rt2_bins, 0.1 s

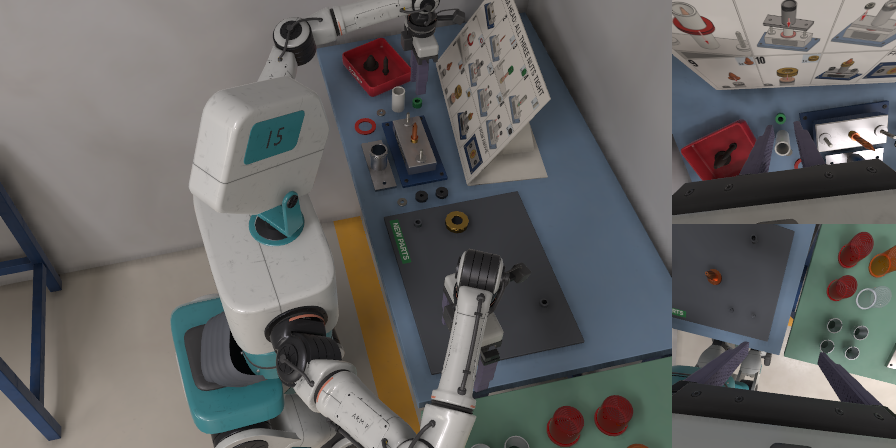R 320 -300 173, 0 0 -100, 0 -100 0, 128. L 538 449 76, -1 -1 -100, -12 -99 1, 37. Base. Camera -43 -844 1425, 15 57 -81, 95 -32 -4

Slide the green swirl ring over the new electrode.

0 128 128 128 128 128 128 0 128 128 118 128 128 128 182 128 128 128
